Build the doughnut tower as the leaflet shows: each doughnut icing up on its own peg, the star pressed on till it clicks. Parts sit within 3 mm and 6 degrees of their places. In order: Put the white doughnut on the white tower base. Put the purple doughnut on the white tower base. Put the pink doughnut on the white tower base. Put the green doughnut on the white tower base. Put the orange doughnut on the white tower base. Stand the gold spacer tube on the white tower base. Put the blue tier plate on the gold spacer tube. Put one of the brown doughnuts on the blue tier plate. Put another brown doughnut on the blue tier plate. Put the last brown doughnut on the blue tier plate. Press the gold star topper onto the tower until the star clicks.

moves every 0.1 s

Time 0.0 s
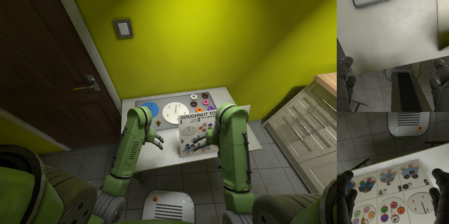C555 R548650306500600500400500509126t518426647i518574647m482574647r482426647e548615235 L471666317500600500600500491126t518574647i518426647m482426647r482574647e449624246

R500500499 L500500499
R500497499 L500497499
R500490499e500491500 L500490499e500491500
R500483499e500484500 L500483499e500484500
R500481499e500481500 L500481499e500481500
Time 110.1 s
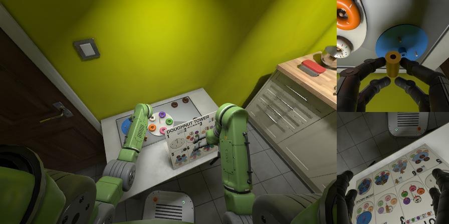C555 R548650306500600500400500509126t518426647i518574647m482574647r482426647e548614234 L444692370465587534416486448020t519518647i518482647m482489645r482511645e454631272

L502489500497513504500
L502490500497513504500
L503490500498513505500
L503490500498514505500
L504490500498514505500
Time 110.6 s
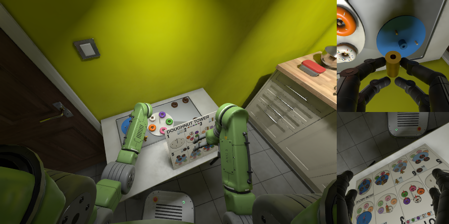C555 R548650306500600500400500509126t518426647i518574647m482574647r482426647e548614234 L446686370466586538407477470020t519518647i518482647m482489645r482511645e454630270

L504491500497514505500
L505491500497515505500
L506492500498515505500
L506492499500516505500
L506492499501516506500e499497489
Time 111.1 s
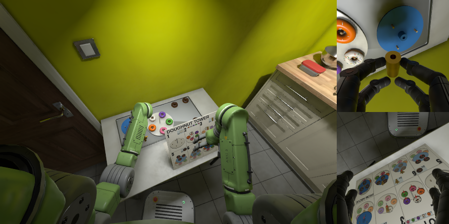C555 R548650306500600500400500509126t518426647i518574647m482574647r482426647e548614234 L449682371470585544405468496020t519518647i518482647m482489645r482511645e453629267

L506493498502516506500
L506493498502516506500
L506494499501516507500
L507493500501516507500
L508495499501516507500
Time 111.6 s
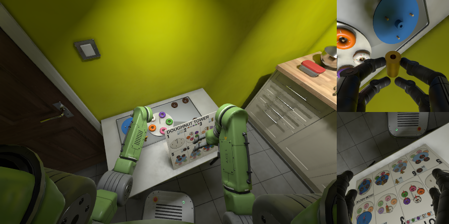C555 R548651306500600500400500509126t518426647i518574647m482574647r482426647e548614234 L452680371474580554413457522020t519518647i518482647m482489645r482511645e453629262

L508495499501516508500
L508496498501516509500
L508496498501516509500
L508497498501516509500
L508496499500516509500
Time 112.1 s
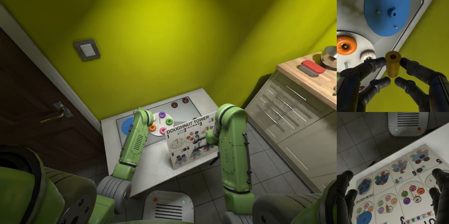C555 R548651306500600500400500509126t518426647i518574647m482574647r482426647e548614234 L457677371479576562430444545020t519518647i518482647m482489645r482511645e452630257

L509498499500516509500
L509498499500517510500
L509499499500517510500
L509499499501516510500
L509499499501515510500
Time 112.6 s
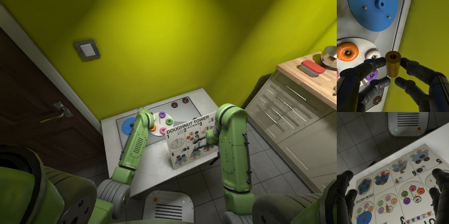C555 R548651306500600500400500509126t518426647i518574647m482574647r482426647e548614234 L461677371485573567457434562020t519518647i518482647m482489645r482511645e452630254

L508500499500515511500
L508501499500516511500
L508502499500516511500
L509502498501515510500
L509501499501515510500
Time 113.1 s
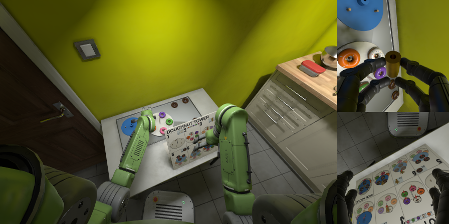C555 R548651306500600500400500509126t518426647i518574647m482574647r482426647e548614234 L466678371490570571489428569020t519518647i518482647m482489645r482511645e451630253

L508501499501515511500
L508501499501515511500
L508501499501514511500
L507501500501514511500
L507502500501514511500
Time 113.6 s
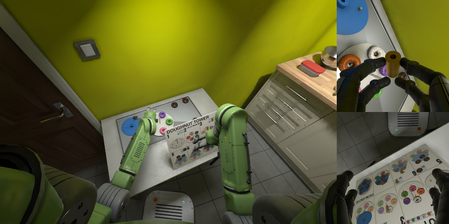C555 R548651306500600500400500509126t518426647i518574647m482574647r482426647e548614234 L470678372495567574522428566020t519518647i518482647m482489645r482511645e451630252

L507502499502514511500
L507501499502514511500
L507501499502513511500
L507500500502513511500e500496500
L506501500502513511500
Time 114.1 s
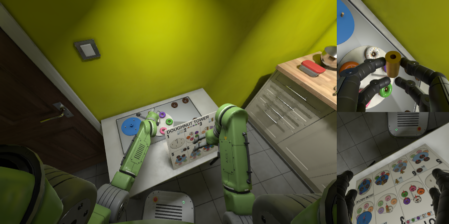C555 R548651306500600500400500509126t518426647i518574647m482574647r482426647e548614234 L474680372500564577551434555019t519517647i518482647m482489645r482511645e451629251

L505501500502512511500
L505502499502512510500
L505501500502512510500
L505501500502511510500
L505501500503511510500
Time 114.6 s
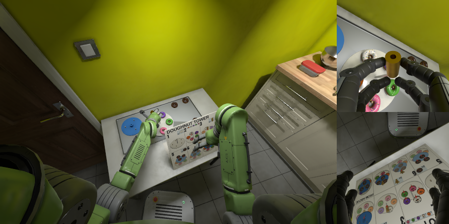C555 R548651306500600500400500509126t518426647i518574647m482574647r482426647e548614234 L477680373505562578573444540019t519517647i518482647m482489645r482511645e451629251

L505502500503511510500
L504502500503511510500
L504501500503510510500
L503501500502510510500
L504501500502509510500
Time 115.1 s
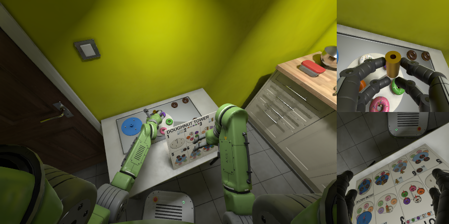C555 R548651306500600500400500509126t518426647i518574647m482574647r482426647e548614234 L480681373508560580588458522019t519517647i518482647m482489645r482511645e451629251

L503501500503509509500
L503501500503509509500
L502501500503509509500
L503500500503508509500
L502501500502508508500
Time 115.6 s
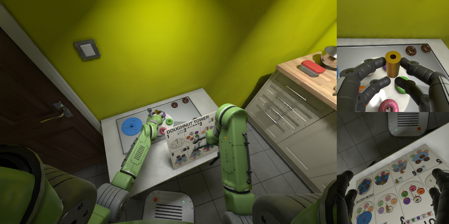C555 R548651306500600500400500509126t518426647i518574647m482574647r482426647e548614234 L481682374511557581596473506019t519517647i518482647m482489645r482511645e451629251

L502501500502508508500
L501500500503507508500
L501500500503506508500
L501501500503506508500
L500501500502506507500
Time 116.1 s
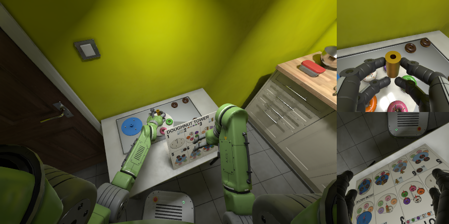C555 R548651306500600500400500509126t518426647i518574647m482574647r482426647e548614234 L482683374513555582599487493019t519517647i518482647m482489645r482511645e451629252

L500500500502506507500
L500499500502506507500
L499500499502506507500
L499500499501505506500
L499500499501503504500
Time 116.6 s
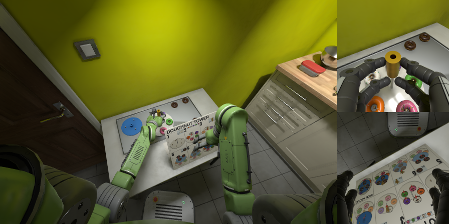C555 R548651306500600500400500509126t518426647i518574647m482574647r482426647e548614234 L482683374515555582598500482019t519517647i518482647m482489645r482511645e451628252

hold
L500500499500500500500
L500499499
hold
L500500499
L500502499
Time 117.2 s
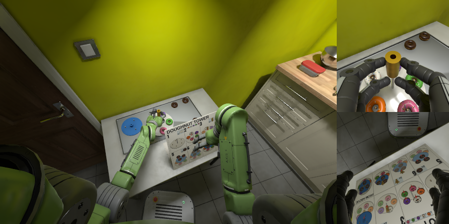C555 R548651306500600500400500509126t518426647i518574647m482574647r482426647e548614234 L482683375515555582598501481019t519517647i518482647m482489645r482511645e451628252

L500504499501500499500
L500505499502500499500
L500506500502500499500
L500506500
L500505500501500499500
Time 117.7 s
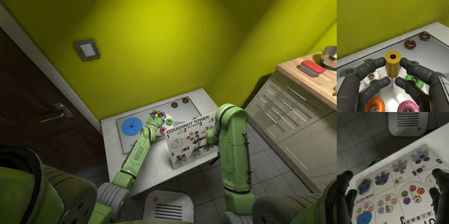C555 R548651306500600500400500509126t518426647i518574647m482574647r482426647e548614234 L482686375516553583598500481019t519517647i518482647m482489645r482511645e451629252

L500504499
L500502498501500500500
hold
hold
hold
L500500500
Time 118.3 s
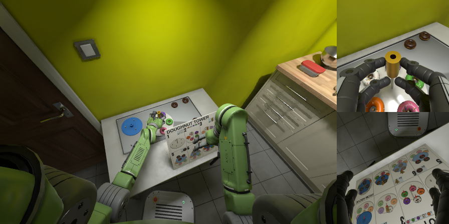C555 R548651306500600500400500509126t518426647i518574647m482574647r482426647e548614234 L482687375516552584598500481019t519517647i518482647m482489645r482511645e451630252

L499501500
L499502500
L500502499
L500502499
L500502499
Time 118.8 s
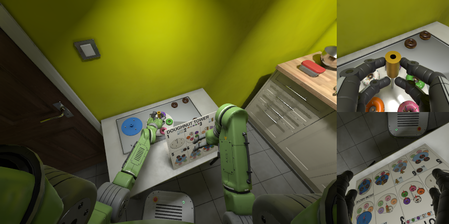C555 R548651306500600500400500509126t518426647i518574647m482574647r482426647e548614234 L482689375516552584598500481019t519517647i518482647m482489645r482511645e451630253

L500502499
L500502499
L500503499
L500504499
L500505499
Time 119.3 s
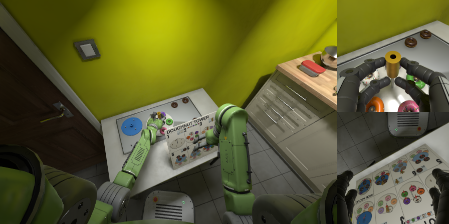C555 R548651306500600500400500509126t518426647i518574647m482574647r482426647e548614234 L482691375516552584598500481019t519517647i518482647m482489645r482511645e451631253

L500505499
hold
hold
hold
L500502499501500499500
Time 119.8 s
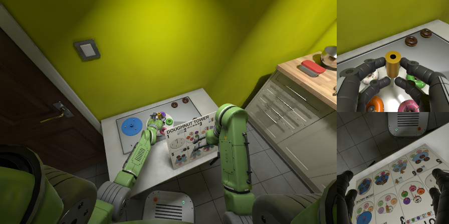C555 R548651306500600500400500509126t518426647i518574647m482574647r482426647e548614234 L482692375516552584598500481019t519517647i518482647m482489645r482511645e451631253

L500505499
L499509499
L499511499
L500512499
L500513499
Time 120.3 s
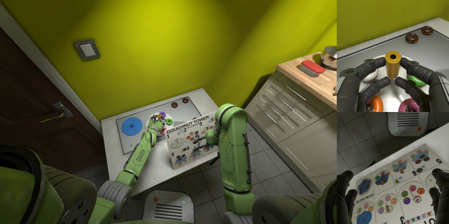C555 R548651306500600500400500509126t518426647i518574647m482574647r482426647e548614234 L482698375516551584598499481019t519517647i518482647m482489645r482511645e452633255

L500513499
L500512499
L500510499
L500508499
L500506499
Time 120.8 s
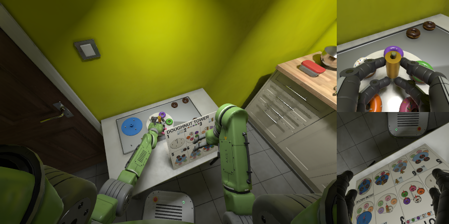C555 R548651306500600500400500509126t518426647i518574647m482574647r482426647e548614234 L482703375516551584598499481019t519517647i518482647m482489645r482511645e452636256

L500504499
hold
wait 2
Lt500498499i501503499
Lt500501500i500501500
Li500499500m500499500r500501500
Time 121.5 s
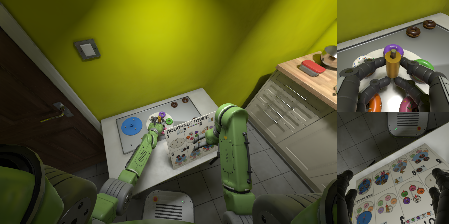C555 R548651306500600500400500509126t518426647i518574647m482574647r482426647e548614234 L482704375516551584598499481021t519518647i518482647m482489645r482511645e452636257

Lt500501500i500498500m500498500r500502500
Lt500502500i500497500m500497500r500503500
Lt500503500i500497500m500496500r500504500
Lt500502500i500498500m500494501r500506501
Li500500499m500494501r500506501
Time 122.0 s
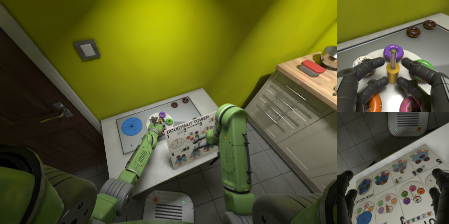C555 R548651306500600500400500509126t518426647i518574647m482574647r482426647e548614234 L482704375516551584598499481027t519522647i518478647m482484645r482516645e452636257

Lt500503499i500498499m500492501r500508501
L499499499m500494501r500506501
L499498497t500502500
L499496494
L498495490
